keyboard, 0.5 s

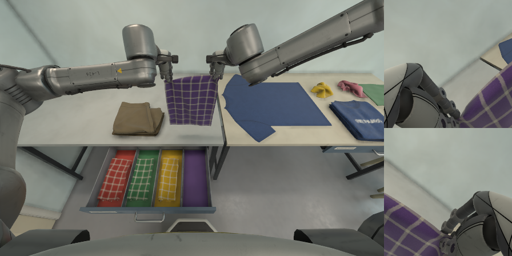R 97 342 538, -6 98 17, -11 -17 98, 0, tips 19 53 131, 27 66 137, 6 56 137, -11 51 132. L -98 340 538, 5 98 17, -9 18 -98, 0, tips 17 -40 135, 25 -55 136, 6 -53 136, -11 -52 131. Base. Head 0 52. Camera 1552, 0 79 62, 100 0 0

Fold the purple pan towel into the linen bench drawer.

R> a1 f1 w13 i1 L> f1 w13 i1
